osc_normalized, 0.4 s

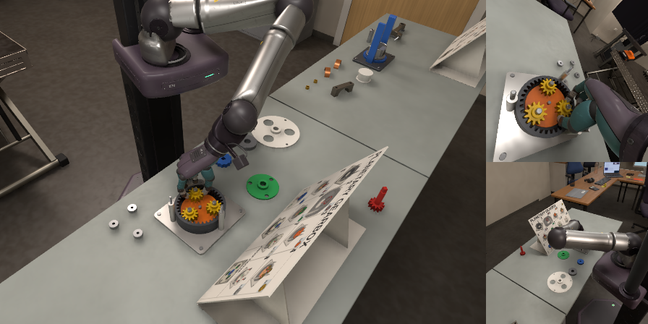R 429 -109 826, 2 0 -100, -28 -96 -1, 18, tips 16 24 124, 16 68 125, 7 45 63, -10 43 56, -22 42 51. Base. Camera 941 -363 1518, -56 43 -71, 56 83 7

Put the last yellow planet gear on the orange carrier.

[-0.003, -0.003, 0.001, 0.000, 0.000, 0.000, 0.55, -0.008, -0.127, 0.028, -0.009, 0.115, 0.028, 0.000, 0.000, 0.000, 0.000, 0.000, 0.000, 0.000, 0.000, 0.000, 0.000, 0.000, 0.000]
